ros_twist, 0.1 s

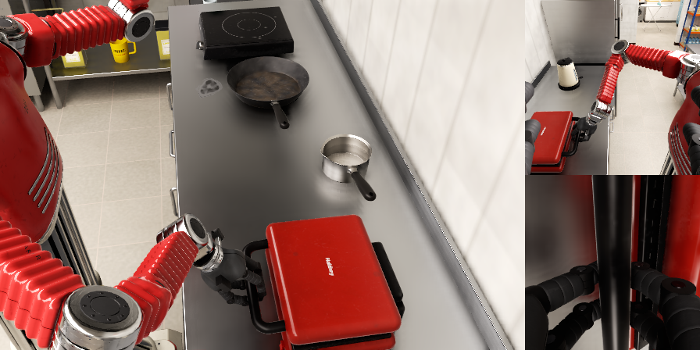R 512 -220 975, 56 0 -83, 83 0 56, 0, tips 18 -9 145, 18 2 145, -18 3 145, -18 -7 145. L 325 169 1534, 0 -97 -24, -100 0 -3, 126, tips 18 74 147, 18 -74 147, -18 -74 147, -18 74 147. Camera 431 -860 1909, 11 72 -68, 99 -15 0

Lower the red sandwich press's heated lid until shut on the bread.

right_twist: {linear: {x: 0.000, y: 0.000, z: 0.000}, angular: {x: 0.00, y: 0.00, z: 0.00}}
right_gripper: {position: 0.000}
right_thumb: {thumb_x: 0.000, thumb_y: 0.000, thumb_z: 0.000}
right_index: {index_x: 0.000, index_y: 0.000, index_z: 0.000}
right_middle: {middle_x: 0.000, middle_y: 0.000, middle_z: 0.000}
right_ring: {ring_x: 0.000, ring_y: 0.000, ring_z: 0.000}
left_twist: {linear: {x: 0.000, y: 0.000, z: 0.000}, angular: {x: 0.00, y: 0.00, z: 0.00}}
left_gripper: {position: 0.126}
left_thumb: {thumb_x: 0.000, thumb_y: 0.000, thumb_z: 0.000}
left_index: {index_x: 0.000, index_y: 0.000, index_z: 0.000}
left_middle: {middle_x: 0.000, middle_y: 0.000, middle_z: 0.000}
left_ring: {ring_x: 0.000, ring_y: 0.000, ring_z: 0.000}
